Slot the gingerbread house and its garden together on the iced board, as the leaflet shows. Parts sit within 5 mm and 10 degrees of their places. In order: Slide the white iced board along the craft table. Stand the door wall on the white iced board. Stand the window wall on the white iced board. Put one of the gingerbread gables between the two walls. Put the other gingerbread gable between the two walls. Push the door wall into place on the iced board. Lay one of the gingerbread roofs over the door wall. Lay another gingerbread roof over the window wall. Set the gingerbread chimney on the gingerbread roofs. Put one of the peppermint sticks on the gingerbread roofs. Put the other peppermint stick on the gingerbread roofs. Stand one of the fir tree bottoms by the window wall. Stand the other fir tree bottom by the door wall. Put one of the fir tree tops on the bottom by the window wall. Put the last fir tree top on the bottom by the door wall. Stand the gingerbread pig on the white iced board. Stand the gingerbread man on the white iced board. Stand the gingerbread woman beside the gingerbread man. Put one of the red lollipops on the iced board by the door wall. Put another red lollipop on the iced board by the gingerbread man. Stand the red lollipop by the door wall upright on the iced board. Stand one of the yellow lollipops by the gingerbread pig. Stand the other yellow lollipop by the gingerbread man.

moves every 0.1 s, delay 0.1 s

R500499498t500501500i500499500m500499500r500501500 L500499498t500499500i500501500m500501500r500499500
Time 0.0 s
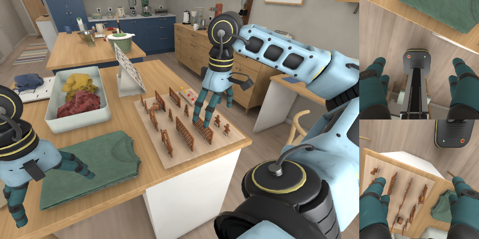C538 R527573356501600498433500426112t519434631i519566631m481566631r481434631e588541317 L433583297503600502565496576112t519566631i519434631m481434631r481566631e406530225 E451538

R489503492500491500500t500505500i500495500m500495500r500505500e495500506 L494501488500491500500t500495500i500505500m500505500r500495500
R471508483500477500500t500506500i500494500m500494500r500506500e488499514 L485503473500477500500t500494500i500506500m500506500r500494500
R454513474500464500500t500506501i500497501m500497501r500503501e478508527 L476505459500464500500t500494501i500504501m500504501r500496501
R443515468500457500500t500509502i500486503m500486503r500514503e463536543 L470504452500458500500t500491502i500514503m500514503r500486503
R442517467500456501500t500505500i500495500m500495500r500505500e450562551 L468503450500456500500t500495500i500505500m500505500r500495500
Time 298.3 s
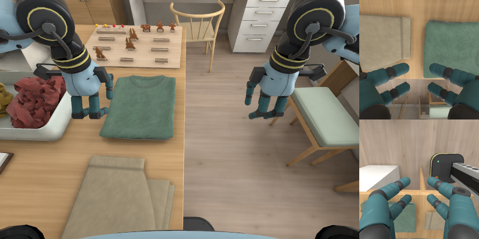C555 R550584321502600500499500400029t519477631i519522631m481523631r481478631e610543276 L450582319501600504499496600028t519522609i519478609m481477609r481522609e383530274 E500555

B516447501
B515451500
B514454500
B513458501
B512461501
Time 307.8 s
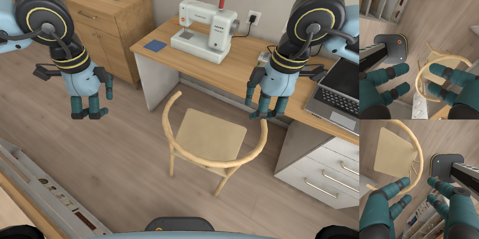C555 R550584321502600500499500400029t519477631i519522631m481523631r481478631e613543276 L450582318501600504499496600028t519522609i519478609m481477609r481522609e386530273 E500555

B506498501
B505500503
B512504510
B523509519
B534512527
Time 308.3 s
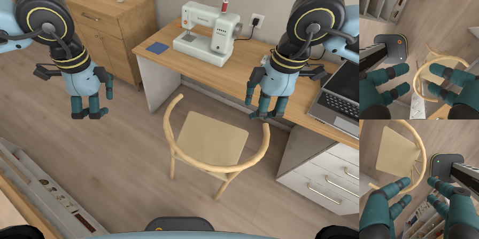C555 R550584322501600500499500400029t519477631i519522631m481523631r481478631e614543278 L450581319501600505499495600028t519522609i519478609m481477609r481522609e387531277 E500555

B543515533
B548517537
B549518538
B546517537
B541515533
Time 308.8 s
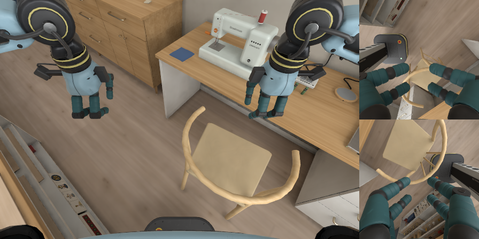C555 R550585321502600499499499400029t519477631i519522631m481523631r481478631e615543273 L450582319501600504499496600028t519522609i519478609m481477609r481522609e388530273 E500555

B533512526
B523508518
B511504509
hold
hold
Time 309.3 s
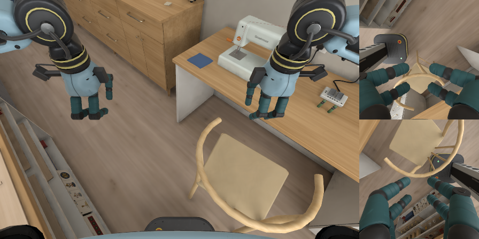C555 R550584320502600499499499400029t519477631i519522631m481523631r481478631e614543276 L451582318502600504499496600028t519522609i519478609m481477609r481522609e387530273 E500555

hold
hold
hold
hold
hold
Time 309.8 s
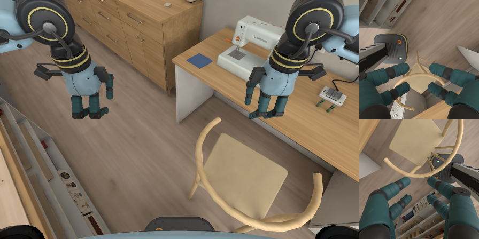C555 R550584322502600499499499400029t519477631i519522631m481523631r481478631e614543277 L450582319501600504499496600028t519522609i519478609m481477609r481522609e387530275 E500555

hold
E505500
E525500
E557500
E591500
